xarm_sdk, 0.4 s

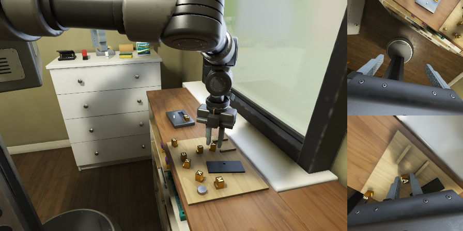R 563 -355 37, 0 0 -100, 56 -83 0, 26. L 315 -35 323, 0 0 -100, 0 -100 0, 110. Camera 172 -784 424, 44 78 -45, 87 -50 -2
right.set_servo_cartesian([563.0, -354.5, 37.1, 179.9, 0.0, 34.4])
right.set_gripper_position(203)
left.set_servo_cartesian([314.8, -35.0, 323.1, -180.0, 0.1, 0.0])
left.set_gripper_position(850)

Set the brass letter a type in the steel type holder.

right.set_servo_cartesian([563.1, -354.7, 33.9, 179.9, 0.0, 34.4])
left.set_servo_cartesian([314.8, -34.9, 323.3, -180.0, 0.0, 0.0])
